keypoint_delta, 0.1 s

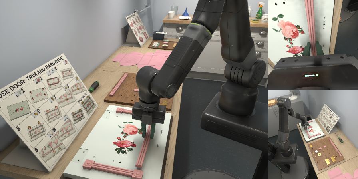R 53 505 612, 0 100 0, 97 0 -25, 19. Base. Camera 545, 0 46 89, 100 0 0

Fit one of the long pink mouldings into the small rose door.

R501504499519499497482499507 B500500500
